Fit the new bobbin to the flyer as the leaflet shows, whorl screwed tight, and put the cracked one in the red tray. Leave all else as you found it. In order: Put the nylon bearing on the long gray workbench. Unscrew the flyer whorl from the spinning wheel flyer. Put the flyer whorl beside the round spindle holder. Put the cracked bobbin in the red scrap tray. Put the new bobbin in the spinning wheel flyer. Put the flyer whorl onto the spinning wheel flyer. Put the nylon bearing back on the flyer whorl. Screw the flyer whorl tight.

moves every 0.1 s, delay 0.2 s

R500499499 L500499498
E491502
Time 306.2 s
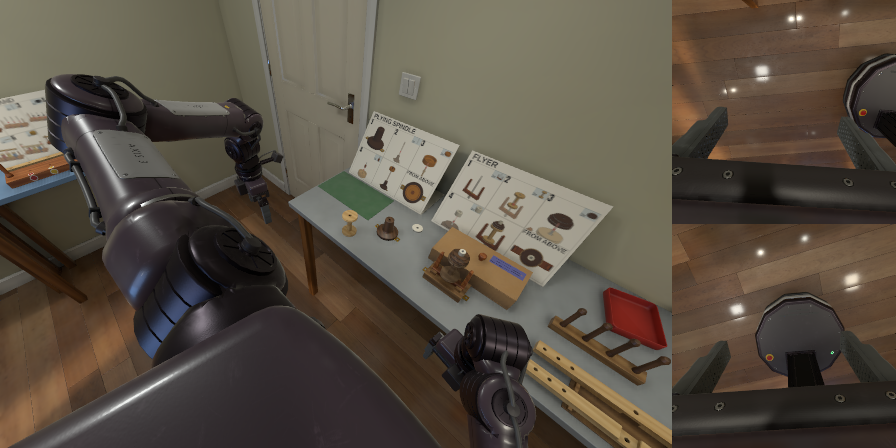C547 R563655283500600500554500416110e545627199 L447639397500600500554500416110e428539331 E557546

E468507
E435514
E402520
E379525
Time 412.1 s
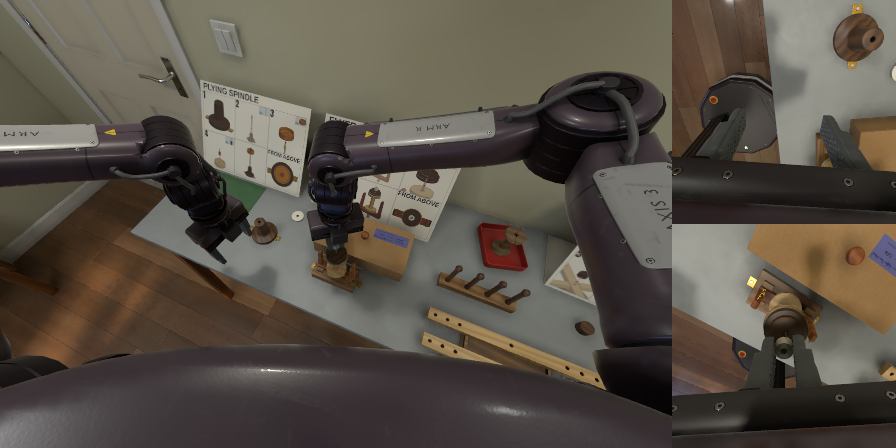C559 R505642323500600500597500522016e572546305 L446638320500600500554500584074e391536283 E503557

hold
hold
L501499498
hold
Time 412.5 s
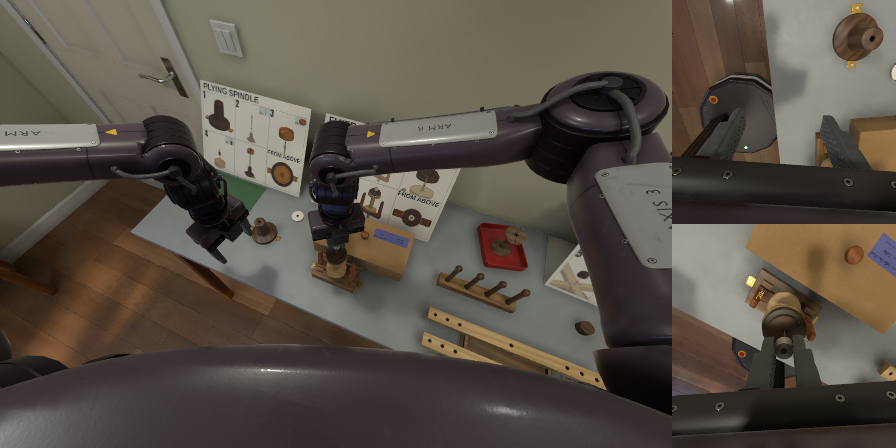C559 R505642322500600500597500522016e572546305 L446638320500600500554500584074e391536283 E503557

R501501499
R501503500
R501504499
R501505499
R501505499
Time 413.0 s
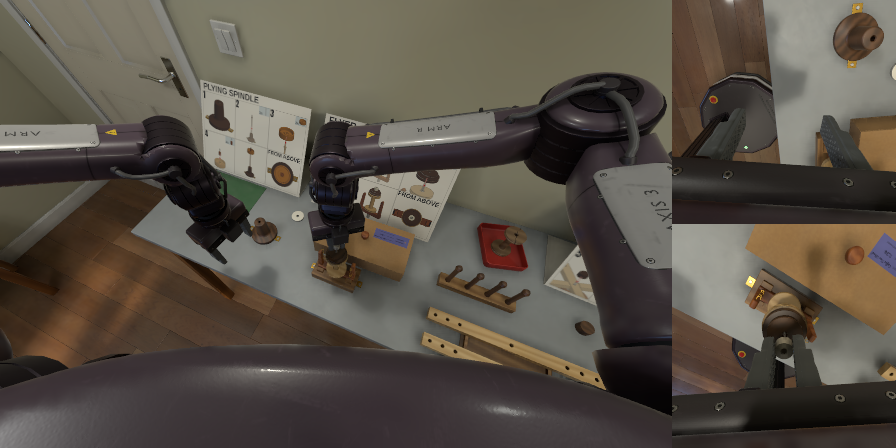C559 R505642323500600500597500522016e572546306 L447638320500600500554500584074e391536283 E503557

R501504499
R501504499
R501505499
R501504499
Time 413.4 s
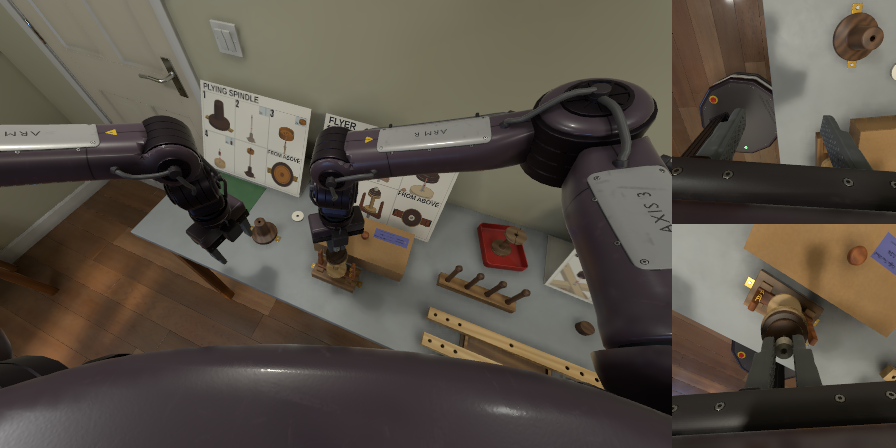C559 R505645323500600500597500522016e571548306 L447638320500600500554500584074e391536283 E503557

R501504499
R501504499
R501505499
R501504499
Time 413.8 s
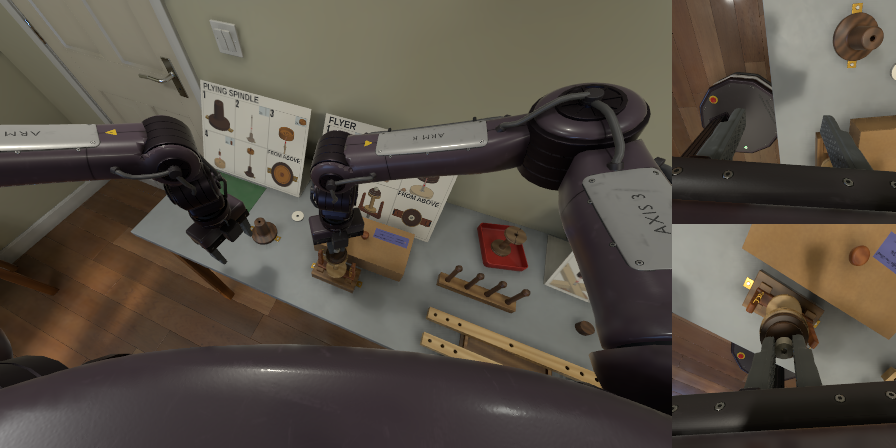C559 R505647323500600500597500522016e571549306 L447638320500600500554500584074e391536283 E503557

hold
hold
R501500499500500500527
hold
hold
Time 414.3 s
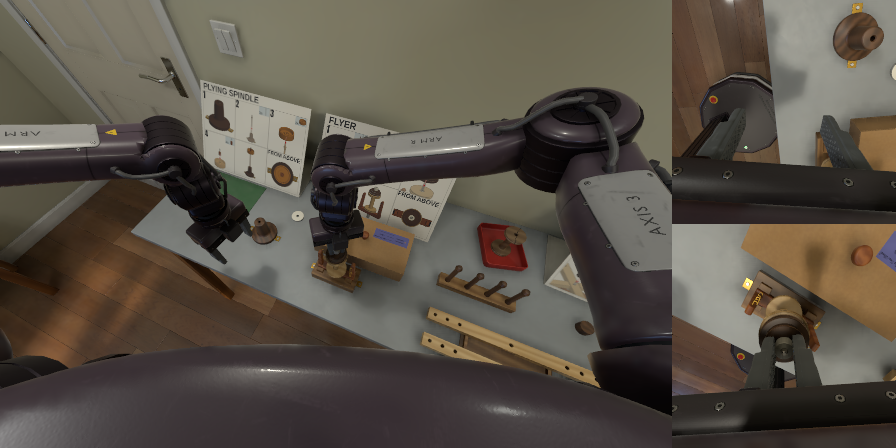C559 R505649323500600500597500522016e571550306 L447638320500600500554500584074e391536283 E503557

hold
hold
L501499499
hold
hold
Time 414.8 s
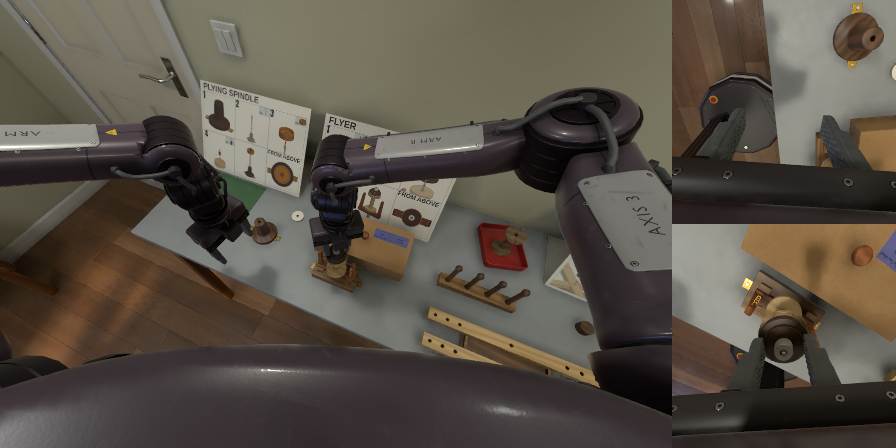C559 R506649323500600500597500522038e571550306 L447638320500600500554500584074e391536283 E503557

R501494498
R501486498
R502477498e503486499
R506470497
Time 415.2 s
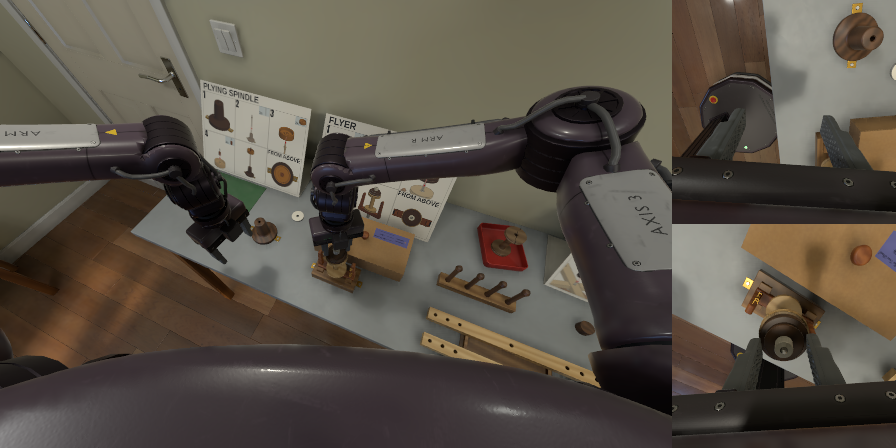C559 R506647323500600500597500522043e571550306 L447638320500600500554500584074e391536283 E503557

R515470494e516478496
R527477490e524474493
R538485488
R545488486
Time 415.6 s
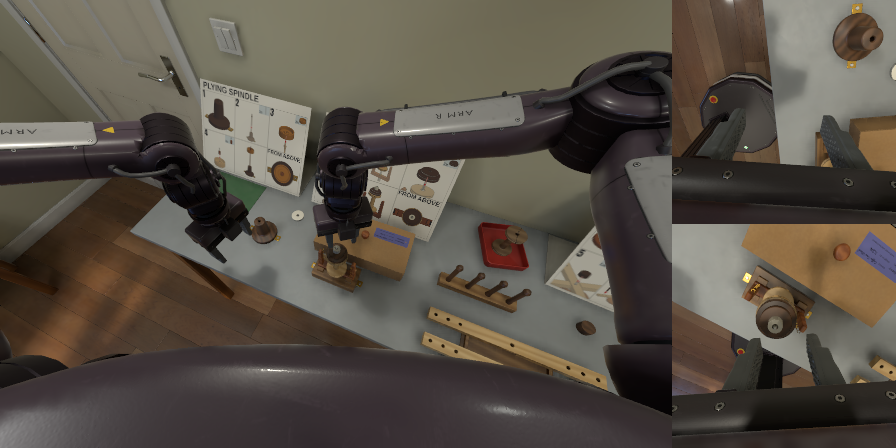C559 R509635322500600500597500522043e576541304 L447637320500600500554500584074e391536283 E503557

R546488486e542491481
R543490485
R534492486500500500500
R524494490
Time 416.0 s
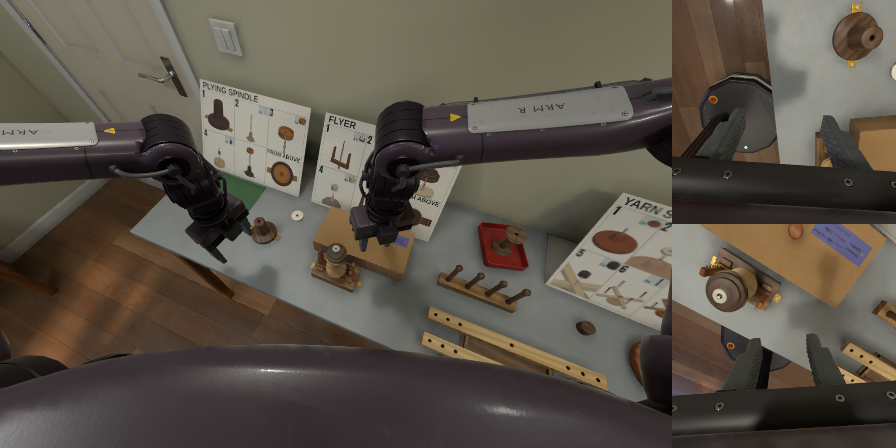C559 R528629315500600500597500522043e593534298 L446637320500600500554500584074e391535283 E503557

R514497495
R506498498
R501499499
hold
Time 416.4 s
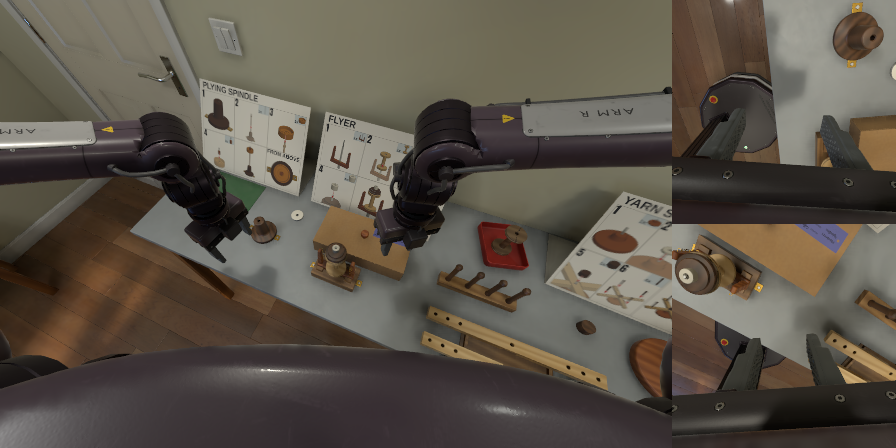C558 R538627312499600500597500522043e604533291 L446636320500600500554500584074e390536283 E503557

hold
hold
hold
hold
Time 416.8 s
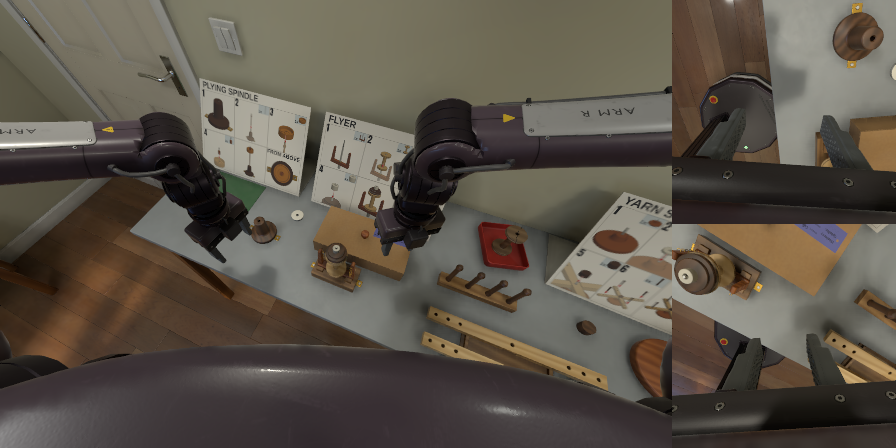C559 R538626312500600500597500522043e604533291 L446636320500600500554500584074e391536283 E503557

hold
hold
hold
hold
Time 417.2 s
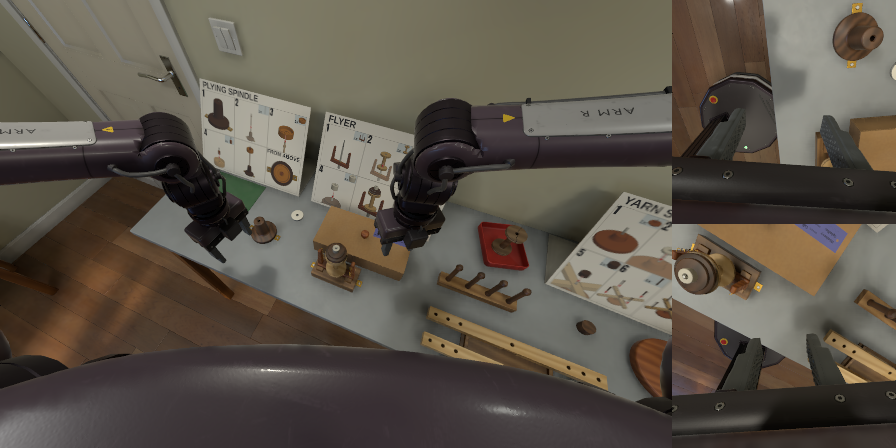C559 R538626312500600500597500522043e604533291 L446636320500600500554500584074e391536283 E503557

hold
hold
hold
hold
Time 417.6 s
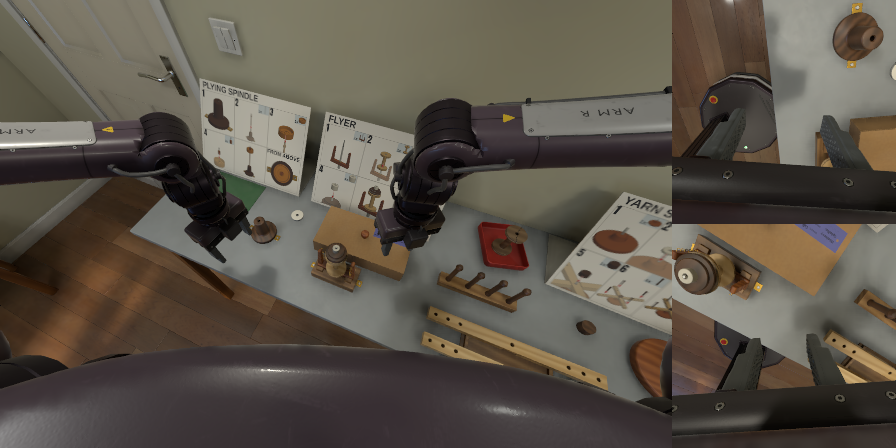C559 R538626312500600500597500522043e604533291 L446636320500600500554500584074e391536283 E503557

done
